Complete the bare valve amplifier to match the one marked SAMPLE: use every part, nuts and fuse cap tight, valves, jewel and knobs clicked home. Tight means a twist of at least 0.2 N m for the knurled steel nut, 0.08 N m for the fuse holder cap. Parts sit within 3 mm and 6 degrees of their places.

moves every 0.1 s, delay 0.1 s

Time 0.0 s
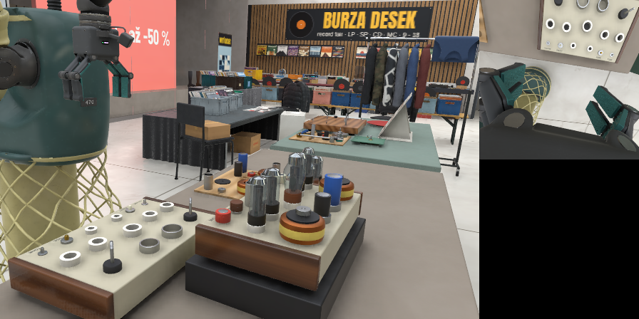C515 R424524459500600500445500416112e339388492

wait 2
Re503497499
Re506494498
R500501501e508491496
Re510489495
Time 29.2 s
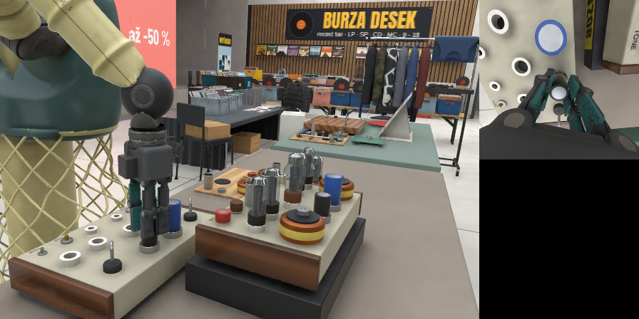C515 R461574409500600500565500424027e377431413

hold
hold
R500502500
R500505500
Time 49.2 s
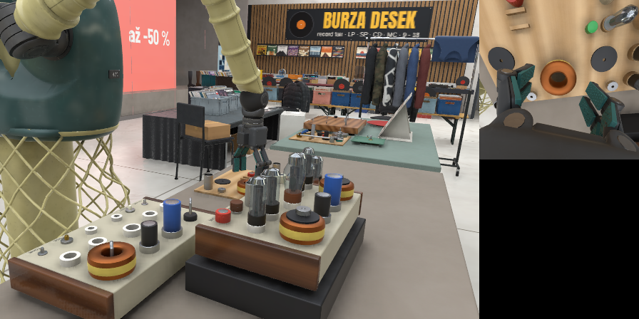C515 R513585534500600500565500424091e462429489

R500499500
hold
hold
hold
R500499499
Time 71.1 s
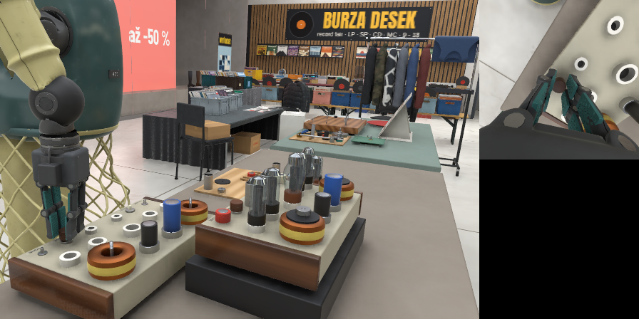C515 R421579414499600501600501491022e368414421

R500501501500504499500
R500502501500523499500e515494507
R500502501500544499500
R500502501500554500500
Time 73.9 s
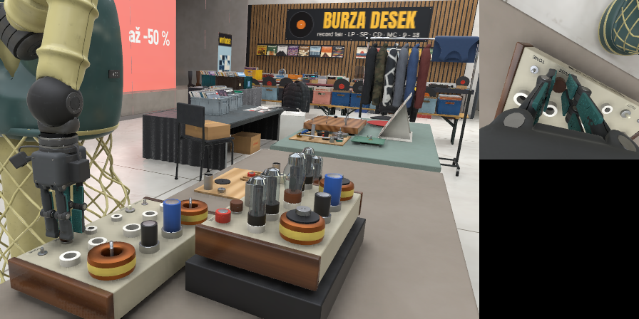C515 R421579414500600500529500596021e430409458

hold
R501501501500500500515
hold
hold
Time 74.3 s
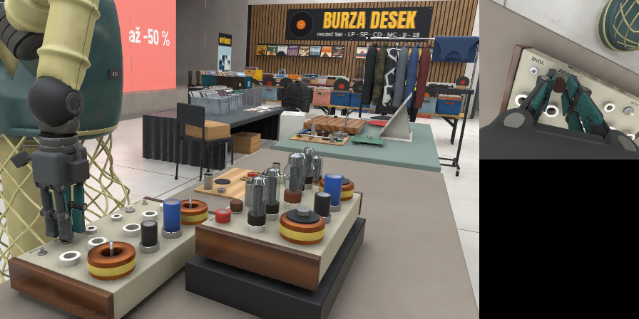C515 R422579414500600500531500595027e431410459

hold
R499499501500496500500
R500499501500477500500
R500500501500456500500
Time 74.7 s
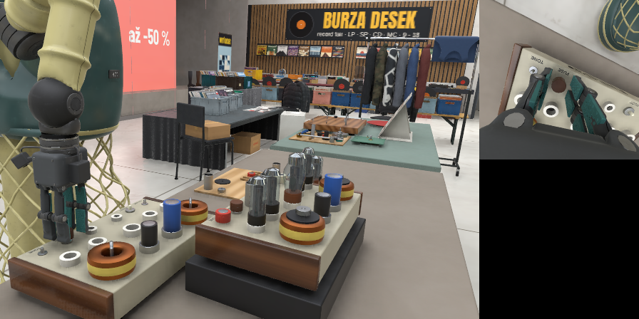C515 R422579414500600500529500596037e431410458

R499500500500446500500
R499500500500446500500
R501499501500446500500
R501499501500446500500
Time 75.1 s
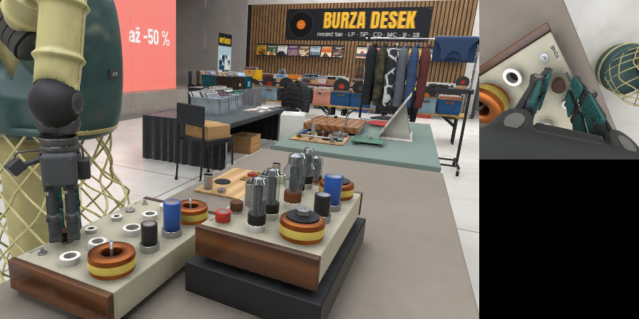C515 R421579414500600500458500591037e420407451

R500500500500445500500
R500500500500445500500
R500500500500445500500
R500499501500446500500
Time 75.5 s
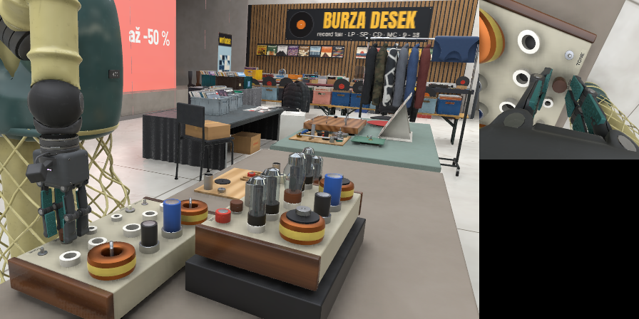C515 R422579414500600500405500531037e411406445

R500499501500446500500
R499499501500446500500
R499500501500446500500
R500500500500446500500
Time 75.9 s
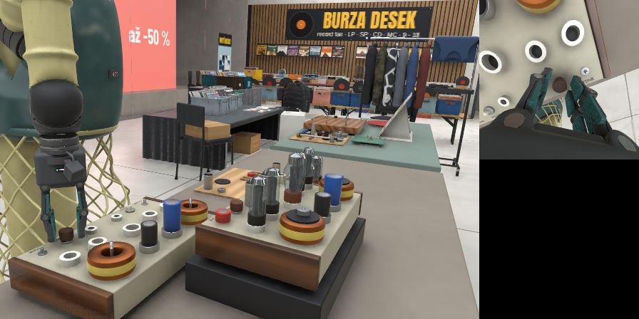C515 R421579414500600500413500451037e403405440

R500500500500445500500
R500499501500445500500
R500499501500446500500
R500500501500446500500
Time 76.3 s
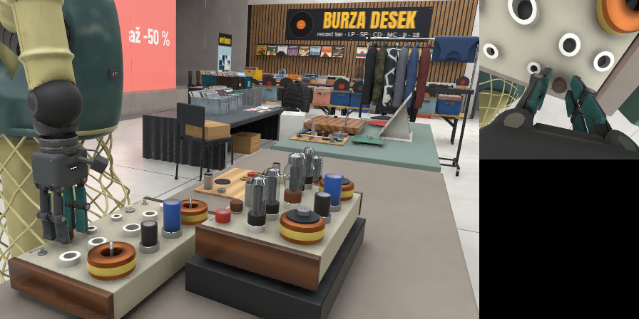C515 R421579414500600500477500403037e395406436

R500500500500445500500
R500499500500446500500e471506484
R500499500500446500500
R500500501500446499500
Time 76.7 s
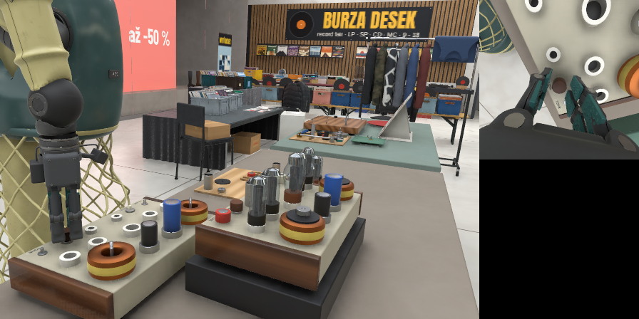C515 R421579414500600501555501416037e385408430

R500500501500445499500
R500500501500449500500e466514482
R500499500499469500500
R501499501499489500500
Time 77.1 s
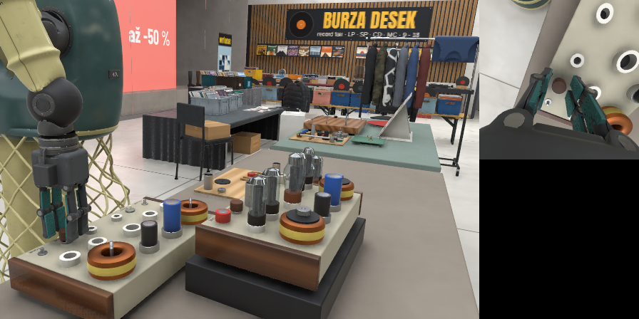C515 R421579414500600501598500481037e369413422

hold
R500499502500500500500
R499499501
hold
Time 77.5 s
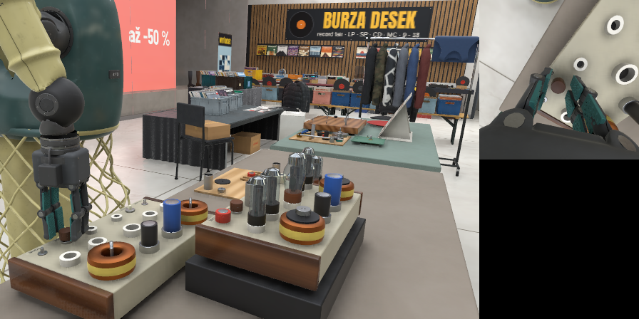C515 R422579414500600500600500491037e368414422

hold
hold
R501499500
R501499500500500500464e496503497
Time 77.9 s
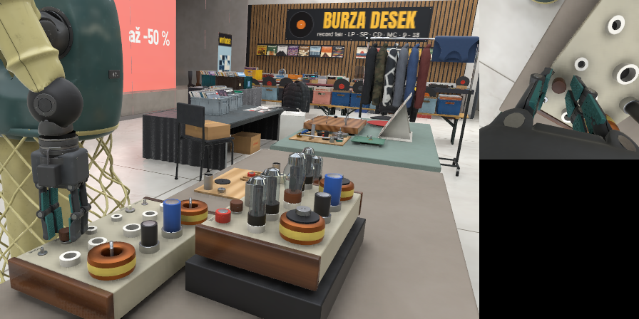C515 R421579414500600500600500491037e368414422

hold
R500500500
hold
R501500500500504500500
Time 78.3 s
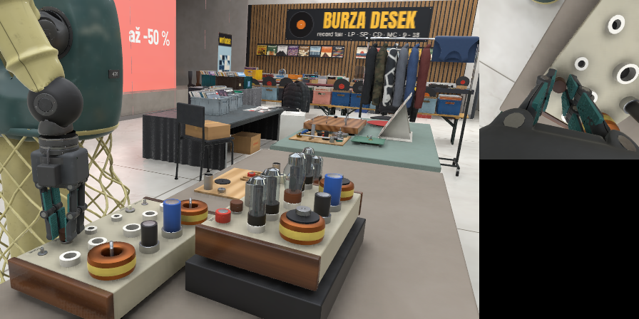C515 R421579414500600500600500491022e367414421

R501500500500523500500
R501500501500544500500
R501500501500553500500
R501500501499555500500
